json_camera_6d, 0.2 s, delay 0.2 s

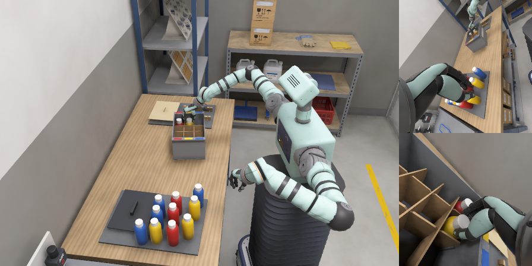R -66 -77 2070, -4 83 55, -100 -7 4, 25, tips 12 16 104, 18 54 105, 3 53 105. L 149 210 1331, -4 78 62, 60 52 -61, 12, tips 12 -27 105, 17 -52 105, 4 -51 106. Base. Camera 1307, -1 -80 -60
{"right": {"position": [-0.066, -0.077, 2.070], "rotation": [-0.075, 0.549, -0.832, -0.996, -0.074, 0.040], "gripper": 0.025, "thumb": [0.012, 0.016, 0.104], "index": [0.018, 0.054, 0.105], "middle": [0.003, 0.053, 0.105]}, "left": {"position": [0.149, 0.210, 1.331], "rotation": [0.801, -0.350, 0.486, 0.597, 0.518, -0.612], "gripper": 0.012, "thumb": [0.012, -0.027, 0.105], "index": [0.017, -0.052, 0.105], "middle": [0.004, -0.051, 0.106]}, "base": [0.000, 0.000, 0.000]}

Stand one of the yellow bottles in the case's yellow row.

{"right": {"position": [-0.066, -0.076, 2.068], "rotation": [-0.075, 0.549, -0.833, -0.996, -0.074, 0.041], "gripper": 0.010, "thumb": [0.015, 0.032, 0.101], "index": [0.016, 0.042, 0.101], "middle": [0.003, 0.048, 0.103]}, "left": {"position": [0.149, 0.210, 1.331], "rotation": [0.801, -0.350, 0.485, 0.597, 0.519, -0.612], "gripper": 0.012, "thumb": [0.012, -0.027, 0.105], "index": [0.018, -0.052, 0.105], "middle": [0.004, -0.052, 0.106]}, "base": [0.000, 0.000, 0.000]}
